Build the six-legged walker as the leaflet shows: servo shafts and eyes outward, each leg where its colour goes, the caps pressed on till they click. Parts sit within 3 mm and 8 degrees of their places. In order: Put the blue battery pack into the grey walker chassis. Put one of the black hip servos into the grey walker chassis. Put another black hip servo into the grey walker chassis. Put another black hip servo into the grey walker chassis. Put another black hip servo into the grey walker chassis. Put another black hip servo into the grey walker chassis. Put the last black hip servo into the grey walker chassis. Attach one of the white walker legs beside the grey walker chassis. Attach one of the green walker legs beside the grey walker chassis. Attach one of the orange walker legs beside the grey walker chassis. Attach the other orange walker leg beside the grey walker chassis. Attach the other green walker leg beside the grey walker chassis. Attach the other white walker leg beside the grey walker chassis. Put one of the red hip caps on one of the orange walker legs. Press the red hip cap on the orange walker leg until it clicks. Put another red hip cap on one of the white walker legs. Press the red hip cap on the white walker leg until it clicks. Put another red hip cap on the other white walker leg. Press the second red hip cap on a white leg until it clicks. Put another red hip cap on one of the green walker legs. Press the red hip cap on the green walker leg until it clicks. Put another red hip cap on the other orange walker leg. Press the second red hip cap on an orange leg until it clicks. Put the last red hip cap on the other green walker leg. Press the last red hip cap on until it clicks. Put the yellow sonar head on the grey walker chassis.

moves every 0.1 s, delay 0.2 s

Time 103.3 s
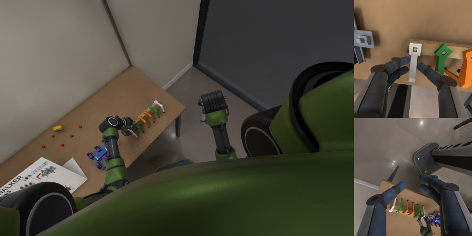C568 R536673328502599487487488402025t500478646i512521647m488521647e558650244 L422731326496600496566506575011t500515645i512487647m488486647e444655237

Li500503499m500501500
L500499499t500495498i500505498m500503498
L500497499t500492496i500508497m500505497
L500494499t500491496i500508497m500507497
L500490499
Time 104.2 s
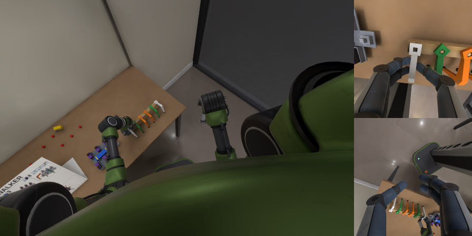C568 R536673328502599487487488402025t500478646i512521647m488521647e558650244 L422727326496600496566506575007t500513645i512489647m488488646e444655236

L484471494497500496500
L470472484495500493500
L459474473493500492500
L451477459492500491500
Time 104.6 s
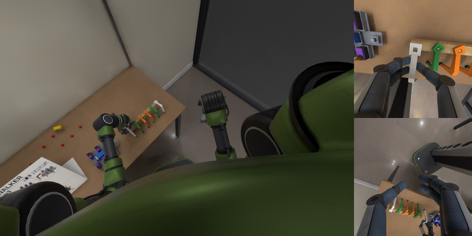C568 R536673328502599487487488402025t500478646i512521647m488521647e558650244 L417717324500600494566505575007t500513645i512489647m488488646e443655237

L450480450491500491500
L452484442492500492500
L457489437493500494500
L468502431498500500500
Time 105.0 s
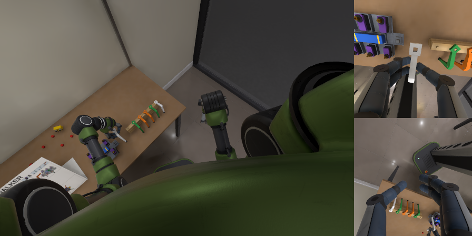C568 R536673328502599487487488402025t500478646i512521647m488521647e559650244 L401710308511598485566504575007t500513645i512489647m488488646e441654239

L480513429503500506500
L494522434507501510500
L504525443508501511500
L509526458507501511500
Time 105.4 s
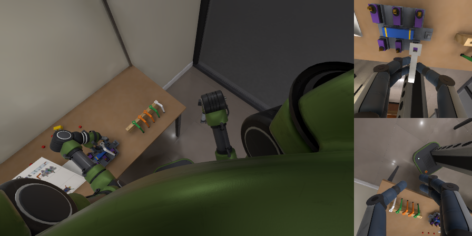C568 R536673328502599487487488402025t500478646i512521647m488521647e559650244 L392713285508599487566504575007t500513645i512489647m488488646e449655232

L509525472506500510500
L505522485504500507500
L502519494
L500515498
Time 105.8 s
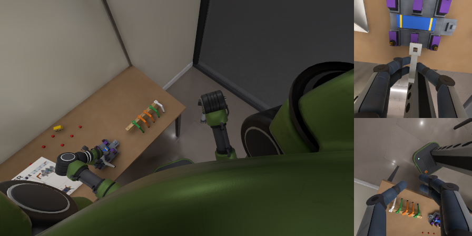C568 R536673328502599487487488402025t500478646i512521647m488521647e558650244 L394721274497600495566505575007t500513645i512489647m488488646e461653227

L500510499
L500506499
hold
hold
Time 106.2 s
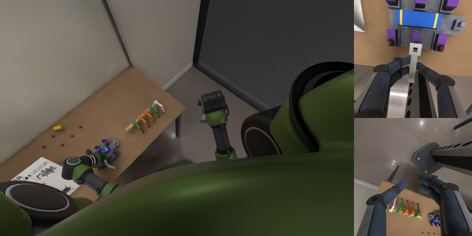C568 R536673328502599487487488402025t500478646i512521647m488521647e559650244 L394726273496600496566506575007t500513645i512489647m488488646e462653226

L501500500
hold
hold
hold
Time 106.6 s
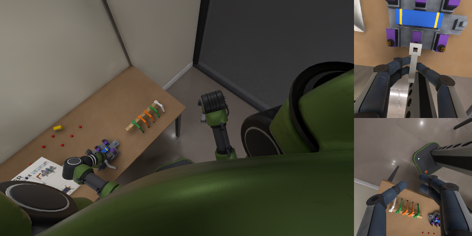C568 R536673328502599487487488402025t500478646i512521647m488521647e558650244 L394726273496600496566506575007t500513645i512489647m488488646e461653226

L500503500500499501500
L501506500
L501508500500499501500
L501507500
